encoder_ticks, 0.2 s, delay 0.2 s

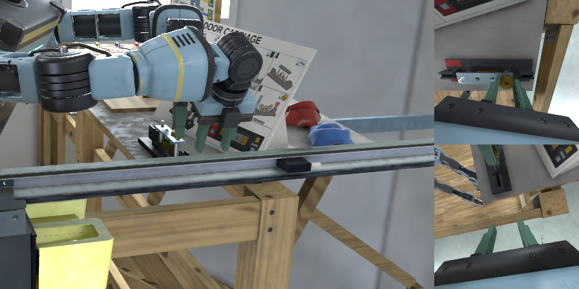R joints 124 32 -90 64 -63 95 -85, 595 -198 108, -18 33 -93, 88 48 0, 45. L joints 124 4 -88 77 97 -94 -90, 508 -41 83, 0 0 -100, 28 -96 0, 29. Torso joints 412. Base. Camera 674 -1553 555, -5 95 -31, 99 8 8
3462,2411,1022,2771,1326,3129,1087,45,3459,2091,1043,2926,3152,979,1021,29,412,0,0,2048

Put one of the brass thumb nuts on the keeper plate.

3462,2411,1022,2772,1326,3129,1087,45,3437,2091,1071,2928,3127,959,592,0,412,0,0,2048
